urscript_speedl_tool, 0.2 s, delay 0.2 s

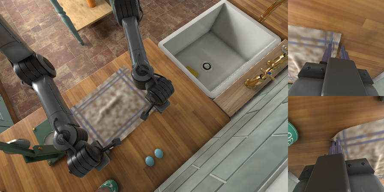R -188 625 -45, -2 100 2, -67 -3 74, 2. L 37 612 160, -2 100 2, 67 3 -74, 30. Base. Camera 1549, -3 95 32, 100 3 0

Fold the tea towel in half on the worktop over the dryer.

speedl(in_tool([0.000, 0.000, 0.000, 0.00, 0.00, 0.00]), a=5) # right
rq_move(255) # right
speedl(in_tool([-0.001, 0.001, 0.037, 0.00, 0.00, 0.00]), a=5) # left
rq_move(175) # left
set_base([0.000, 0.000, 0.00])
